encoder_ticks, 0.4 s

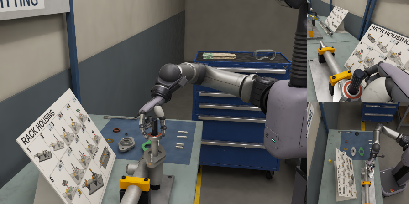R joints 97 53 98 115 -92 -55 64, 482 0 191, -14 52 -84, 97 23 -1, 23, tips 13 14 104, 13 62 105, 5 38 53, -8 36 47. Torso joints 734. Base. Camera 593 850 572, -12 -94 -31, -99 13 -1
3152,2653,3166,3357,997,1422,2774,23,13,14,104,13,62,105,5,38,53,-8,36,47,734,0,0,2048

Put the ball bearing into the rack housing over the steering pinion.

3149,2656,3163,3360,993,1427,2774,8,15,31,101,15,47,101,5,37,53,-8,36,47,734,0,0,2048
